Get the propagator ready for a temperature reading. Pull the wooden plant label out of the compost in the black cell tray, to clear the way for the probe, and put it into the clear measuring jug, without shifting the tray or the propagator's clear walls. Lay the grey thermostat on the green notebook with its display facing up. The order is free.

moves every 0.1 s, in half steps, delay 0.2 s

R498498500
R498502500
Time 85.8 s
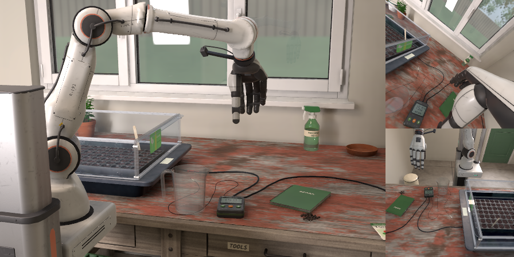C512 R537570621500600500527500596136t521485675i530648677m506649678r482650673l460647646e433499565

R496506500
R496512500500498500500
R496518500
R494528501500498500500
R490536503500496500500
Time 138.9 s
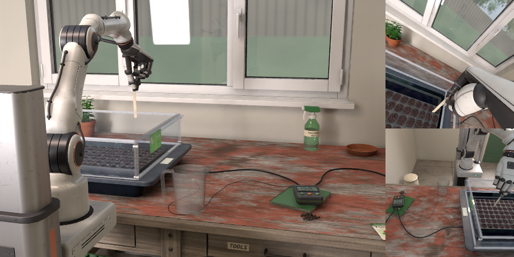C512 R438562743500600501547500588000t518562675i523581677m510564589r485561579l468559572e413511609

R536474426498504500500i500496499
R538480423498504500500i500496499
R540486421498504500500
R542492419498504500500
R544496419498504500500
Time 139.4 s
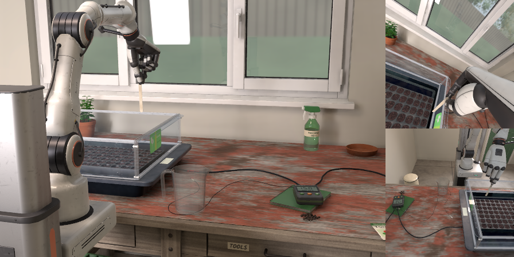C512 R447554724500600501550499587000t518563675i523581677m510564589r485561579l468559572e413501592

R543498417496504498500
R543498415496504498500
R541500417498504500500
R541500417498506500500
R541498417498506500500
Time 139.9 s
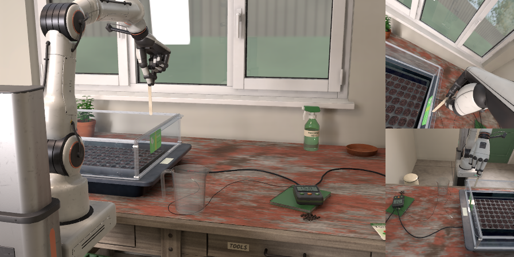C512 R459553702500600501553499585000t518563675i523581677m510564589r485561579l468559572e411496573

R541498417498504500500
R541500417498504498500
R540500421498506498500
R538500422498506500500
R538500422496504500500
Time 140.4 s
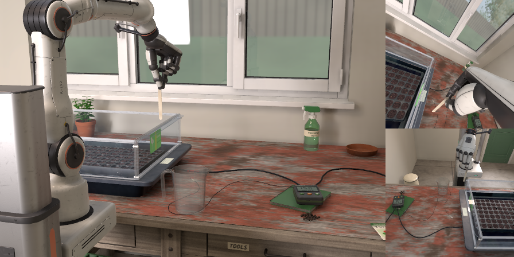C512 R470553679500600501557499582000t518563675i523581677m510564589r485561579l468559572e405495558

R536500424496504500500
R536498426498506500500
R534500428498506498500
R535504432498504498500
R533510436498504500500
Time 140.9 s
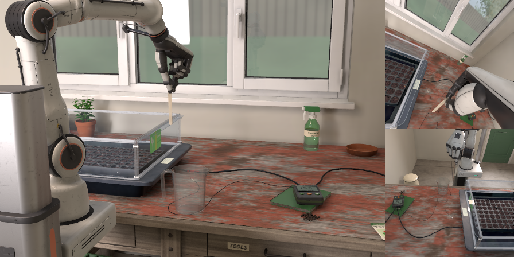C512 R480553658499600501561499579000t518563675i523581677m510564589r485561579l468559572e398496550

R530516438498504500500
R526522445498504500500
R523526449498504498500
R521532455
R516536462498502500500
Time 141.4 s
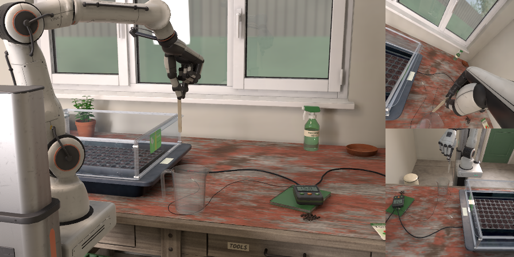C512 R489557640499600502564499577000t518563675i523581677m510564589r485561579l468559572e391497547

R515538470498502500500
R512540477498502500500
R508538483
R505536487t501502499i500497499
R503530492t502500500i500499500m500500502r500500502l501499502
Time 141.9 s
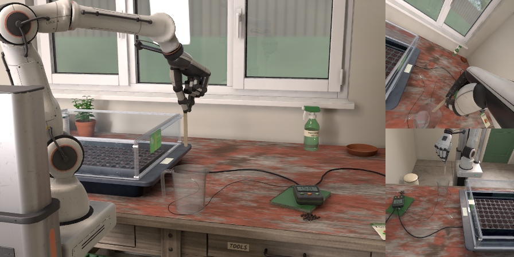C512 R493566631499600501565500576000t518563675i523581677m510564589r485561579l468559572e388498548

R503526494500502498500i499500500m500499504r500499503l501499503
R502522496m500499505r500498504l502499504
R500516498i500499499m499499505r500499503l501499503
R500512498r500499503
R500510498i500499500l501499502
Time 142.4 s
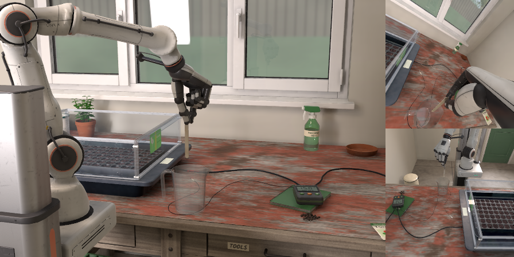C512 R495576628500600500566500575000t519562675i523582678m510563593r485560582l469558575e388498549

Rm500500501
hold
Rt502501500m500500501
R500500500
Rt502498502i500497501m500500510r500498508l500499507
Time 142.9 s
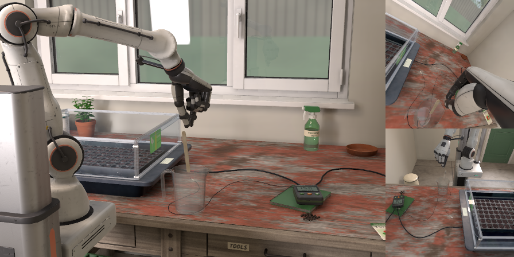C512 R495578628500600500566500575000t519562675i523582678m509562596r485559586l470557578e388498549

Rt501498501
Ri501496501m500500507
Ri501494500
Rt501502499i501496499l501500500
Rt501506498i501494497m500500498r500501498l501500498
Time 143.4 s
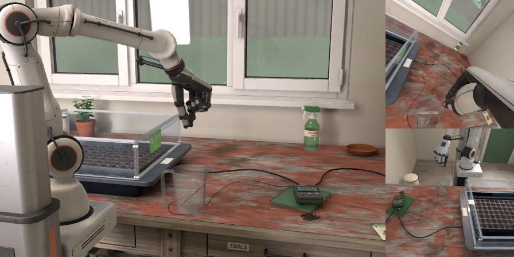C512 R495578628500600500566500575000t521560677i523580679m509562605r486557593l469556584e388498549

Rt500495501i499506500r500501499l501500499
R502498500t499462505i497537504m500500499
R504496498t499443503i497561501m500500501r500500501l500500501
R506494495t501436497i498554498m500500502r500500502
R508492495t501457494i501536494
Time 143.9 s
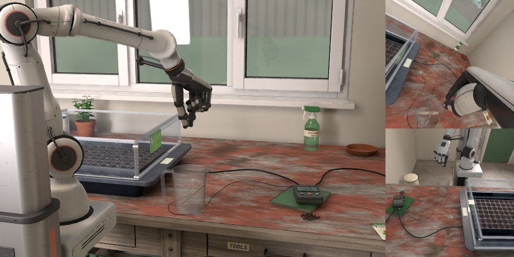C512 R495578628500600500566500575003t521550679i522588680m509562604r486557592l470556583e388498549

R512490495
R513490493
R513488493
R515486492
R517484492
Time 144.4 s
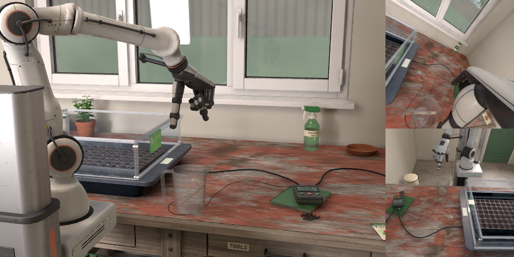C512 R497576627500600500566500575098t521485675i522646677m509562606r486557594l469556584e389497550

R517486490
R517484490
R517484490
R517484490
R517484492
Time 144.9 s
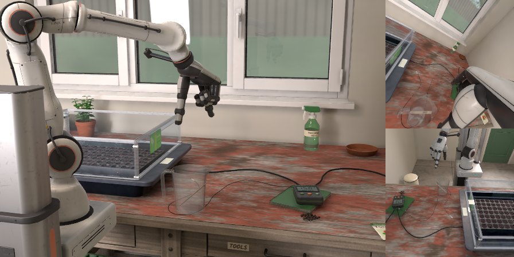C512 R502572624500600500566500575099t521484675i522646677m509562606r486557594l469556584e391497552

R517484492
R515484492
R513486491
R513488493
R511490493
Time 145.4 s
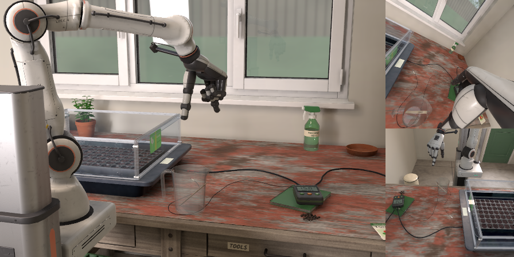C512 R507567622500600500566500575099t521484675i522646677m509562606r486557594l469556584e393496554

R510490495
R508492495
R506496495
R504496498
hold
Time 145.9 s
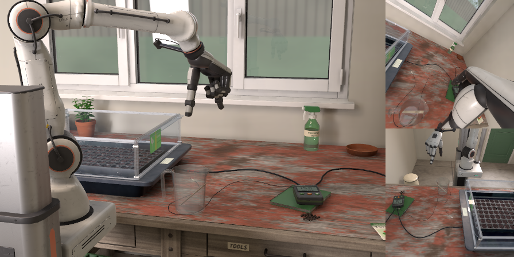C512 R509565620500600500566500575099t521484675i522646677m509562606r486557594l469556584e395496555

hold
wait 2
R498500500
R496500502
hold
hold
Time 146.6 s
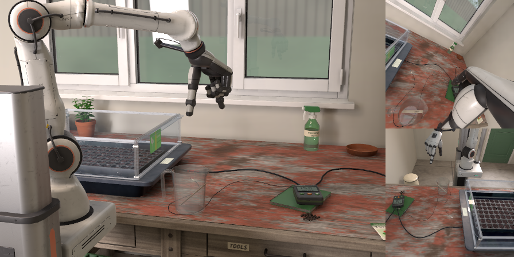C512 R510564620500600500566500575099t521484675i522646677m509562606r486557594l469556584e395496555

hold
hold
hold
hold
R500500500
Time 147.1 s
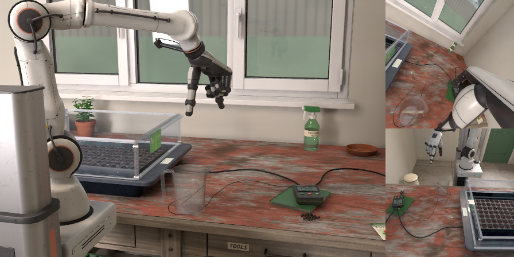C512 R510564620500600500566500575099t521484675i522646677m509562606r486557594l469556584e395496555

hold
hold
hold
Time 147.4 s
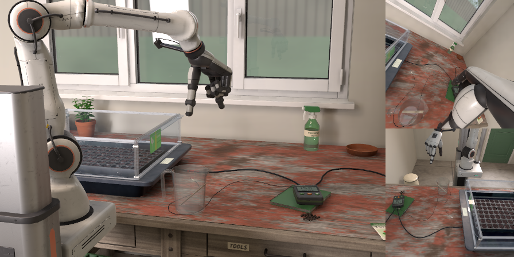C512 R510564620500600500566500575099t521484675i522646677m509562606r486557594l469556584e395496555

hold
hold
hold
hold
hold
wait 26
done
